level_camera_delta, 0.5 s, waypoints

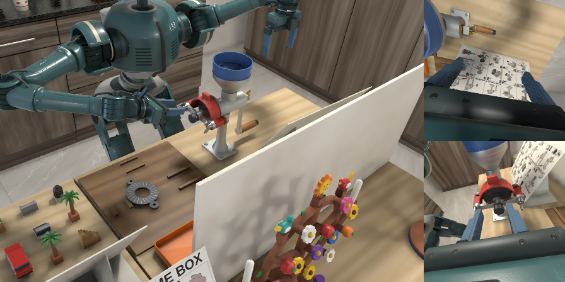R -64 642 969, 72 34 61, 65 0 -76, 43. L 258 532 1193, 0 100 0, 77 0 64, 110. Base. Camera 1682, 4 62 78, 100 -7 0

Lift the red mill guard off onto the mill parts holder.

R575497558524501470500 L500500500
